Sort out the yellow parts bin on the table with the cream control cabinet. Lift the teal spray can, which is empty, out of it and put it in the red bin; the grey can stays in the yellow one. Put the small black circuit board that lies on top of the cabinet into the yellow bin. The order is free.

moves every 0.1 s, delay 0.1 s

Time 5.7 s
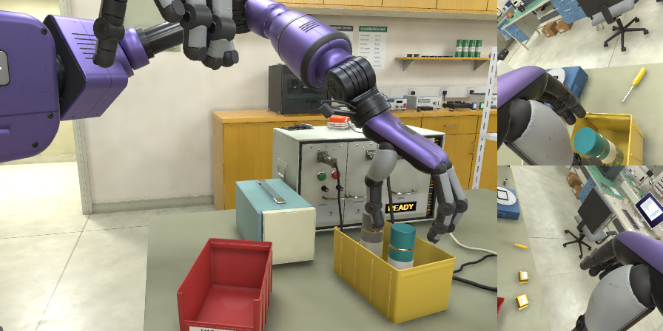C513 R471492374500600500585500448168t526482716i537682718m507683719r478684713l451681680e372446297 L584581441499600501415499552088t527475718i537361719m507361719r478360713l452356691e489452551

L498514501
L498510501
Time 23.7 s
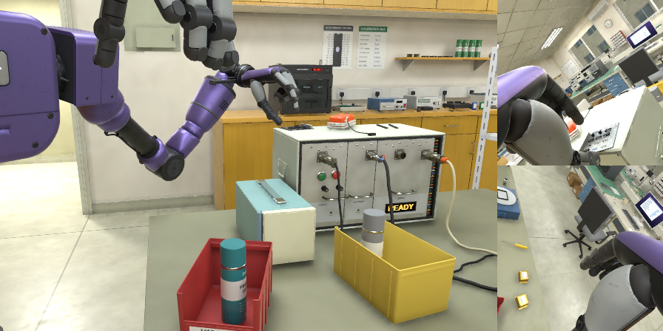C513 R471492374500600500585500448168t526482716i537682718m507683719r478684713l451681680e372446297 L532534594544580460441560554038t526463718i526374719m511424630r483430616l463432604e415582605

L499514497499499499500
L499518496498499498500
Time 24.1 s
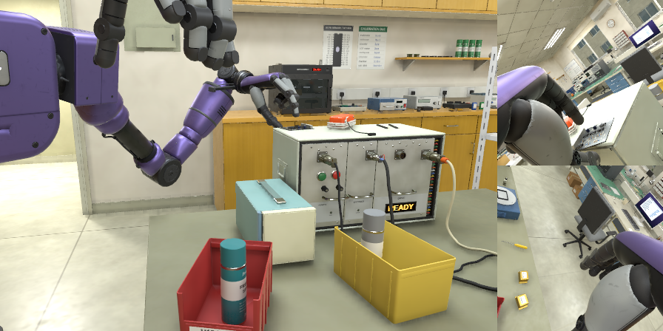C513 R471492375500600500585500448168t526482716i537682718m507683719r478684713l451681680e373446297 L532541592547579460441562552038t526463718i526374719m511424630r483430616l463432604e412588600

L499513498499500499500
L499514499
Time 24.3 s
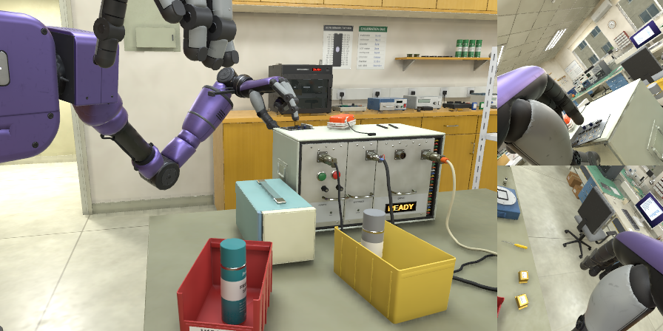C513 R471492374500600500585500448168t526482716i537682718m507683719r478684713l451681680e372446297 L532544592548578459442563552038t526463718i526374719m511424630r483430616l463432604e411590598

L499512500
L498509501
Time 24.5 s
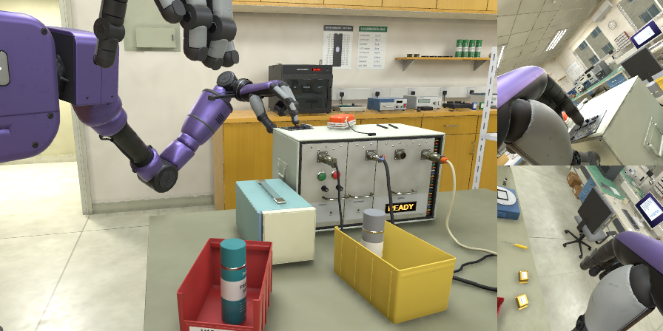C513 R471492375500600500585500448168t526482716i537682718m507683719r478684713l451681680e372446297 L532547592548578459442563551038t526463718i526374719m511424630r483430616l463432604e410592597

L498506501
L499504501
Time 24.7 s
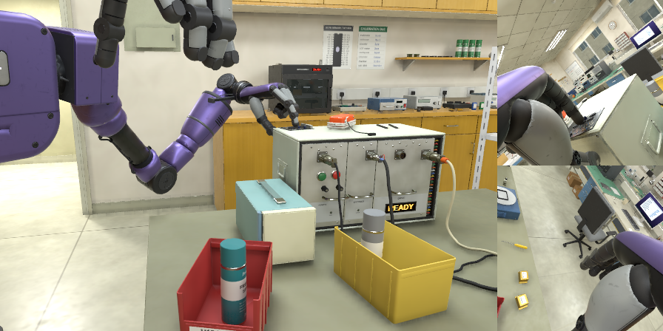C513 R471492374500600500585500448168t526482716i537682718m507683719r478684713l451681680e372446297 L532548592548577459442563551039t526463718i526372719m511424630r483430616l463432604e409592596

L500503500
hold
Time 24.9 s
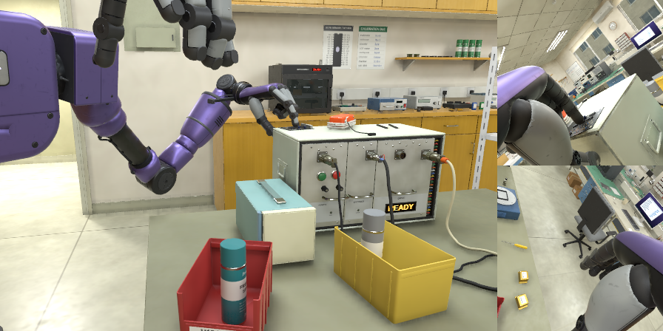C513 R471492374500600500585500448168t526482716i537682718m507683719r478684713l451681680e372446297 L532548592548577458442564551040t526463718i526371719m511424630r483430616l463432604e409593596

Li500503500
hold
L499502504i500504500
L498502508
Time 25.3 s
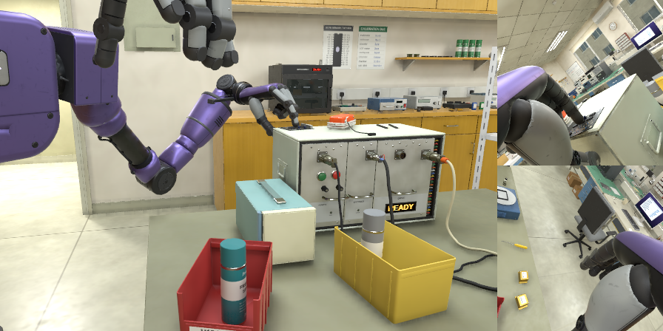C513 R471492374500600500585500448168t526482716i537682718m507683719r478684713l451681680e372446297 L532548592548577458442564551040t526463718i526371720m511424630r483430616l463432604e409593596

L497502511i500505499
L497502511i501507499
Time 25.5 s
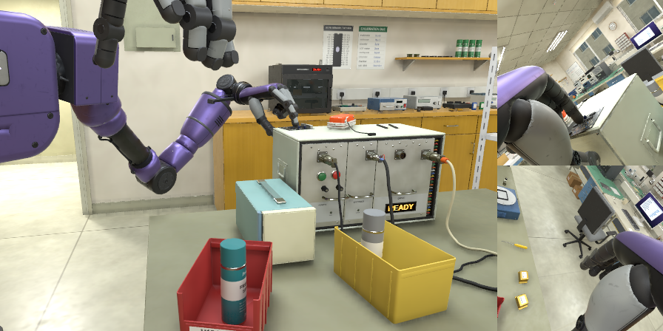C513 R471492374500600500585500448168t526482716i537682718m507683719r478684713l451681680e372446297 L532548594548577458442564551040t526463718i526370720m511424630r483430616l463432604e409592597

L498502510
L498502508i501508499
